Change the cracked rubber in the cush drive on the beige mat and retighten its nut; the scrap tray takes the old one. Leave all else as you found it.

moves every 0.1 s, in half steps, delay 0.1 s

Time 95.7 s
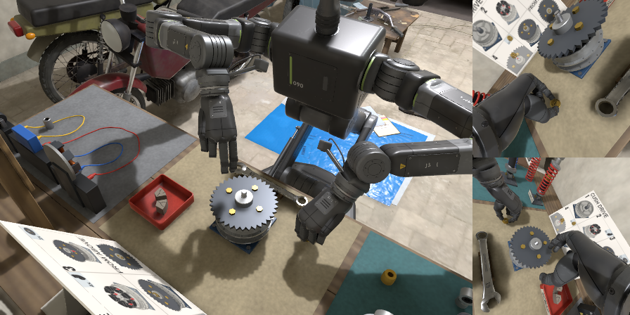C545 R492632393499600499513499401058t515510624i524583625m506584625r490541565l479539559e449602483 L543669362500600501585500553006t515469624i516440626m506456569r490460560l479460555e643616379

R436490599r500499501e456512598 L494390501t502486496i502513495m500500497r500499497l500500498
R432496601 L484392508499496498500
R427492600 L452406517499496498500m500500497r500499498l500499498
R426492598 L420432527500496500500
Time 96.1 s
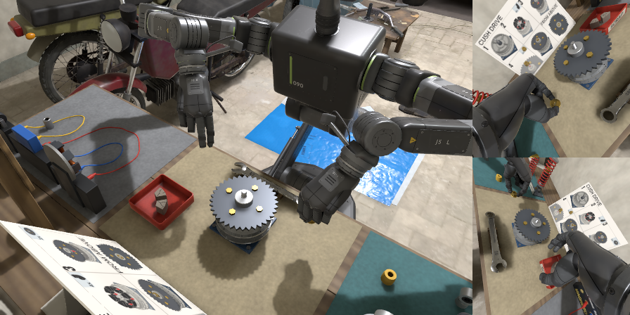C545 R479631412500600499514499401058t515510624i524583625m506584625r490540566l479539559e441606503 L539648363500600500583500556006t515469624i516440625m506456566r490459558l479460553e638608378

R423494597 L399454534502496499500m500500497r499499498l500499498
R425492594e491520601 L394462538500496500500e389454490
R435492590 L394466538500496500500
R446490581 L399468534498496501500
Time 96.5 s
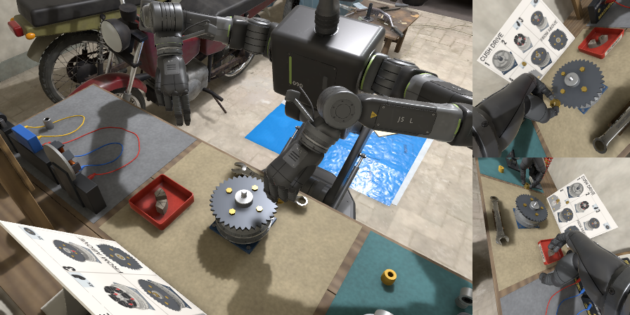C545 R465630430500600499514499401058t515510624i524583625m506584625r490540566l479539559e439610523 L519641370500600501582499558006t515469624i516440625m506456563r490458556l478459551e618600376

R459492564 L416478527498496501500
R472494542 L438490521
R486496520 L467508511
R497496507 L489520504
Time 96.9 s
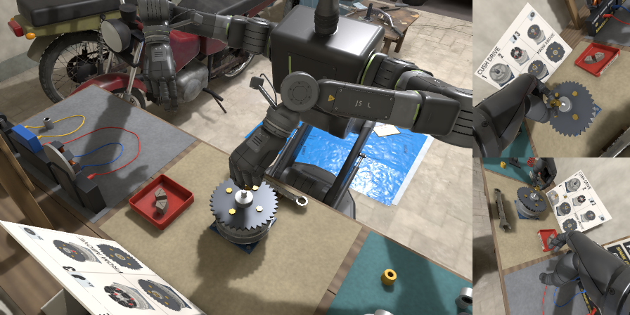C545 R458629439500600499514499401058t515510624i524583625m506584625r490540566l479539559e439613533 L505639374500600500581500559006t515469624i516440625m506456563r490458556l478459551e604597376

L503518498
hold
L503498501
hold
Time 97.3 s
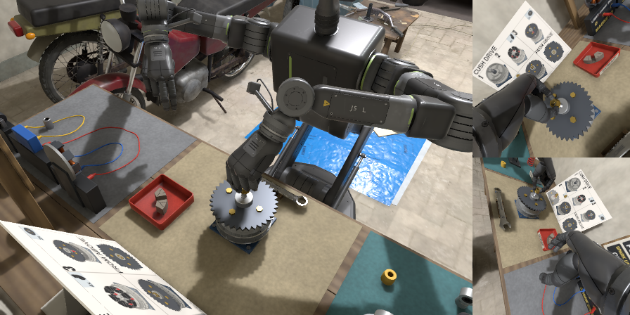C545 R458629439500600500514500401058t515510624i524583625m506584625r490540566l479539559e439613533 L505641374500600500581500559006t515469624i516440625m506456563r490458556l478459551e604598376

hold
hold
L504498500
R506498499 L506498499e504494502
hold
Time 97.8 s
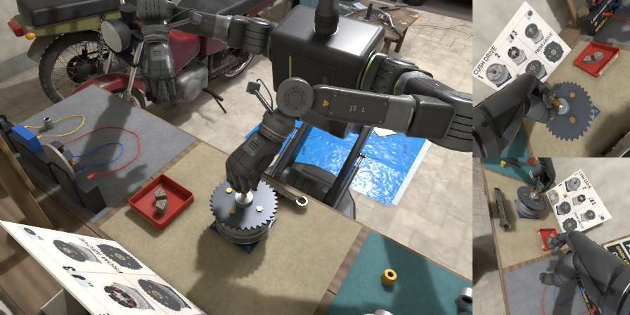C545 R458629439500600500514500401058t515510624i524583625m506584625r490540566l479539559e439613532 L505642374500600500581500559006t515469624i516440625m506456563r490458556l478459551e604598376

hold
hold
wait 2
L502502499
L502506499
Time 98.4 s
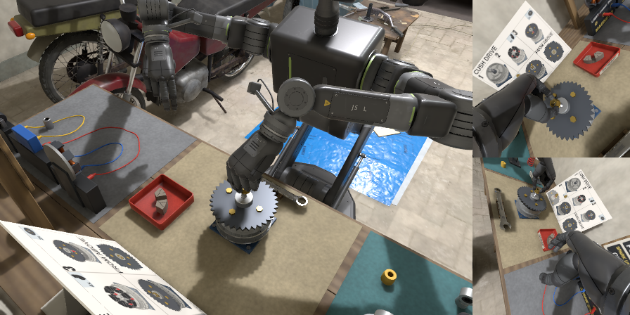C545 R458629439500600500514500401058t515510624i524583625m506584625r490540566l479539559e439613532 L505641374500600500581500559006t515469624i516440625m506456563r490458556l478459551e604597376

L500510500
L500510500
L501510502
L503510501
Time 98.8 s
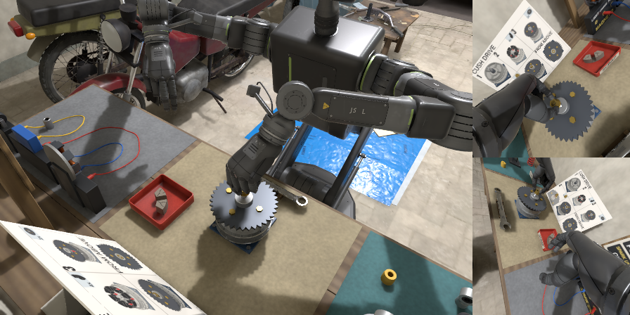C545 R458629439500600500514500401058t515510624i524583625m506584625r490540566l479539559e439613532 L505644374500600500581500559006t515469624i516440625m506456563r490458556l478459551e604598376

L503510501
L503510501
hold
hold
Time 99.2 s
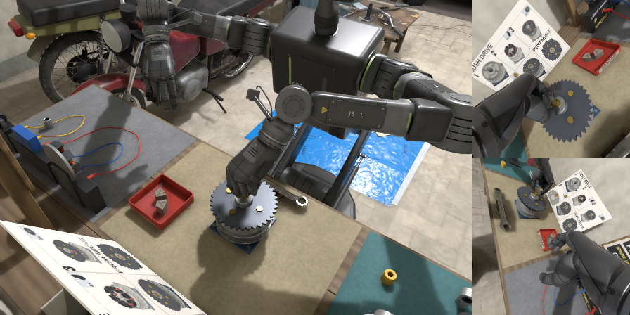C545 R458629439500600500514500401058t515510624i524583625m506584625r490540566l479539559e439613532 L505646374500600500581500559006t515469624i516440625m506456563r490458556l478459551e604599375

L503498501
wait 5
L503498498t501491498i501507498r500499500
Lt500498500i500501500r500499500
Lt500501500i500499500r500501500
Lt500501500i500499500r500501500
Lt500502500i500498500
L503498501t500502500i500498500
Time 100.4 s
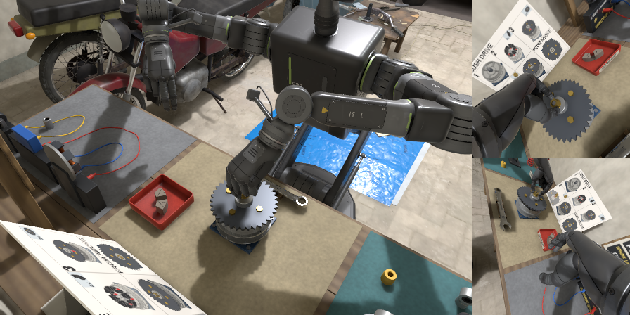C545 R458629439500600500514500401058t515510624i524583625m506584625r490540566l479539559e439613532 L505646373500600500581500559010t515471625i516438625m506456563r490459556l478459551e604599375

Lt500507500i500492500m500500502r500501502l500501501
Lt500512500i500487500m500501504r500501506l500502505
Lt500515500i500483500m500501509r500501505l500501504
Lt500517500i500483500m500501507
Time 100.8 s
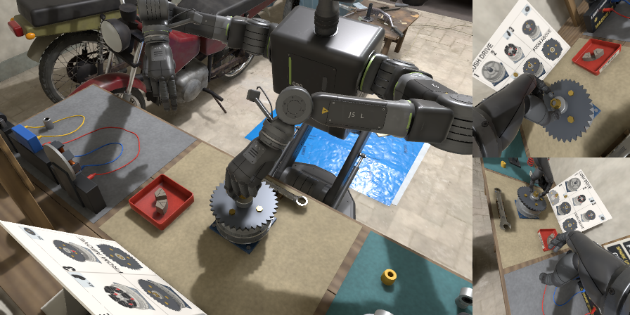C545 R458629439500600500514500401058t515510624i524583625m506584625r490540566l479539559e439613532 L505646374500600500581500559027t515483625i516424626m506457567r490460561l478461555e604599375

Lt500513500i500486500m500500506r500500502l501500502
Lr500500502
Lm500499502r500500502
Lr500500502l500500502
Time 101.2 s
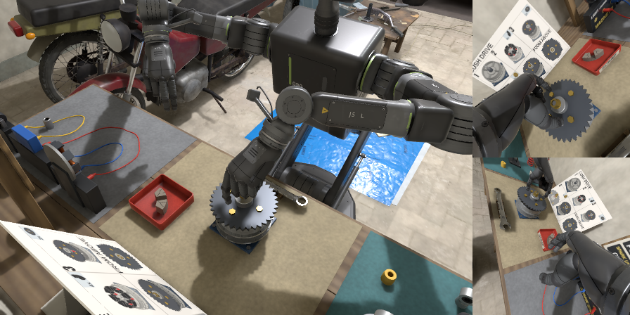C545 R458629439500600500514500401058t515510624i524583625m506584625r490540566l479539559e439613532 L505646374500600500581500559047t515496625i515411626m506457574r490460563l479461557e604599375

L502498499500496500500r500500502
L500498496500490500500r500500502l500500502
L498498492500482500500
L494500490500474500500r500500501
L494502490500470500500
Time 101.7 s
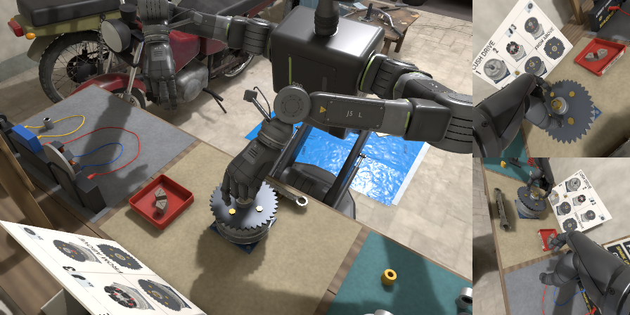C545 R458629439500600500514500401058t515510624i524583625m506584625r490540566l479539559e439613532 L505646372500600500576500565048t515496625i515411626m506456574r490460566l478461559e602598376

L494502490500472500500
L495502491500476500500
L497500495500482500500
L500500496498488501500
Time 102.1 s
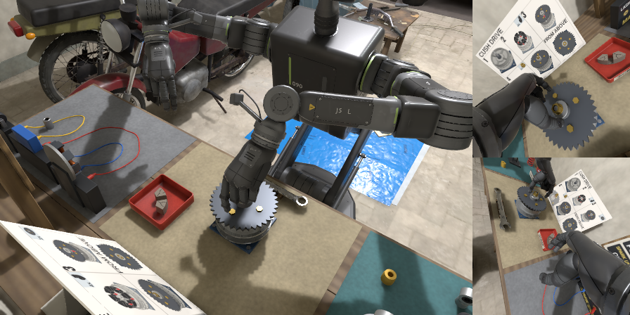C545 R458629439500600500514500401058t515510624i524583625m506584625r490540566l479539559e439613532 L503647371500600501563500578048t515496625i515411626m506456574r490460566l478461559e597598377

hold
L502498499500498500500
hold
hold
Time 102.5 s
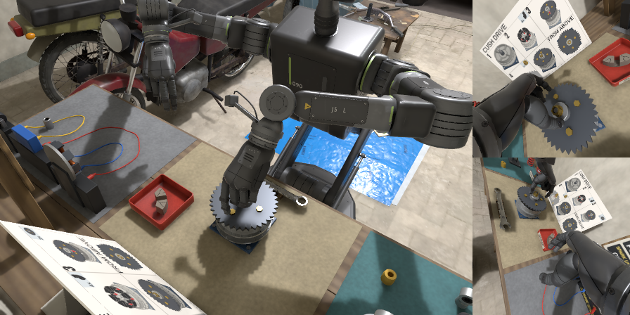C545 R458629439500600500514500401058t515510624i524583625m506584625r490540566l479539559e439613532 L502647370500600500560500580048t515496625i515411626m506456574r490460566l478461559e596597377

L499498482
L495496464
L495496461
L495496473e496500500
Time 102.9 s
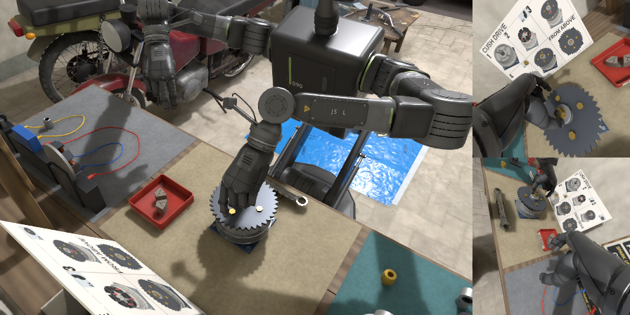C545 R458629439500600500514500401058t515510624i524583625m506584625r490540566l479539559e439613532 L501646366500600501560499580052t515501624i515411626m506456574r490460566l478461559e596599377

L490498480t500493500
L485498486t501491500
L480498493t503491500
L476498503t505492501
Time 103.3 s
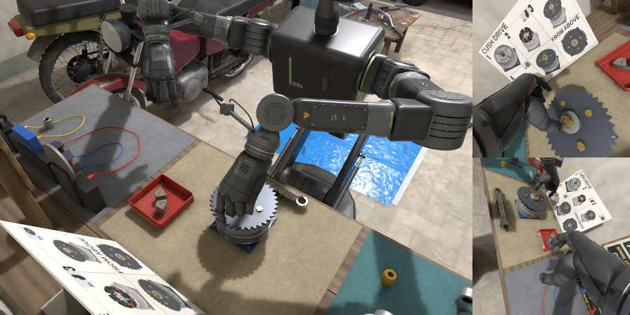C545 R458629439500600500514500401058t515510624i524583625m506584625r490540566l479539559e439613532 L500647362500600501560499580049t511498624i515411626m506456574r490460566l478461559e594599377

L480498514
L486498523t506498501
L497498525t504502500
L505498525t503505500
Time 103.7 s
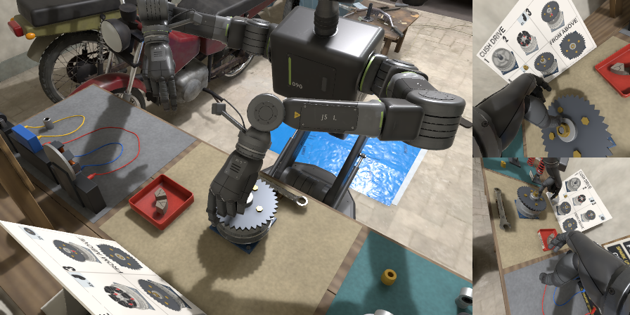C545 R458629439500600500514500401058t515510624i524583625m506584625r490540566l479539559e439613532 L495647364500600501560499580041t517489625i515411626m506456574r490460566l478461559e590598378

L515498517t500505500
L521498511t498507500
L526500505t496509500
L528500497t494510499
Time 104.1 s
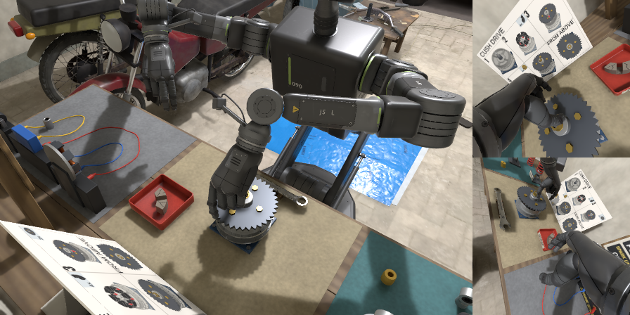C545 R458629439500600500514500401058t515510624i524583625m506584625r490540566l479539559e439613532 L497646368500600500560500580042t522490625i515411626m506456574r490460566l479461559e592598377

L527498486t492510499
L523498479t490507499
L514498473t489502499e511500498
L502498473t489496500
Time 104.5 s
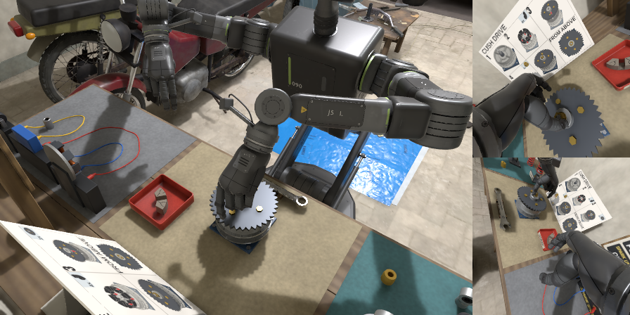C545 R458629439500600500514500401058t515510624i524583625m506584625r490540566l479539559e439613532 L501646366500600500559500580056t520504624i515411626m506456574r490460566l479461559e596598377

L493498476t491493500
L485500486t496493500
L480498498t502495501
L481496507t505498501
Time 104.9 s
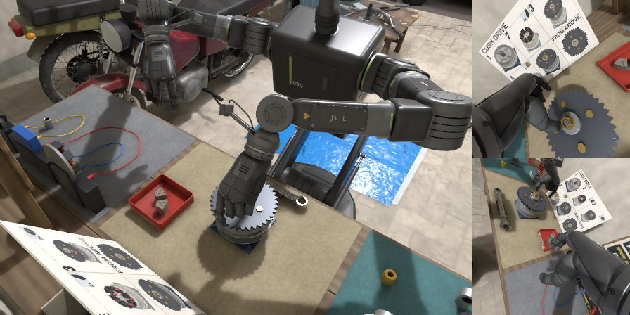C545 R458629439500600500514500401058t515510624i524583625m506584625r490540566l479539559e439613532 L499647362500600501560499580049t509497624i515411626m506456574r490460566l478461559e593599377

L485496514t506499501
L488498519t508501501
L492498526t511502501
L500498531t512504500
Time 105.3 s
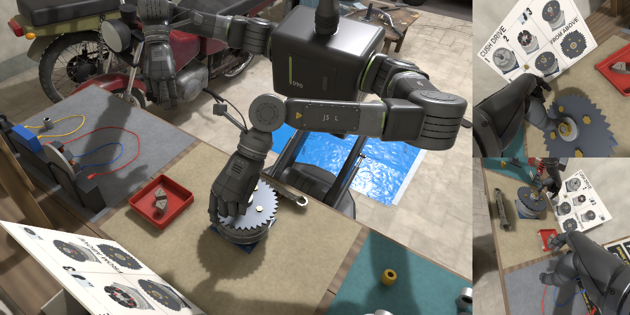C545 R458629439500600500514500401058t515510624i524583625m506584625r490540566l479539559e439613532 L496646363500600500560500580043t507491624i515411626m506456574r490460566l479461559e591598378

L511500531t513508500
L519502524t510513499
L527502510t504515499
L528500497t499512499
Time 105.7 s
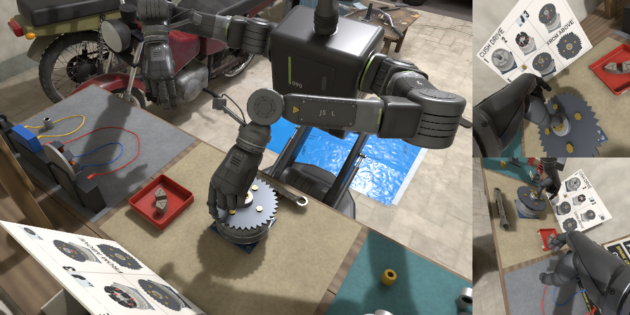C545 R458629440500600500514500401058t515510624i524583625m506584625r490540566l479539559e439613533 L497647368500600500560500580046t523494624i515411626m506456574r490460566l479461559e593598377

L524498486t498506500e519498496
L516500481t495502500e515498498
L507500477t494498500
L501498478t494495500
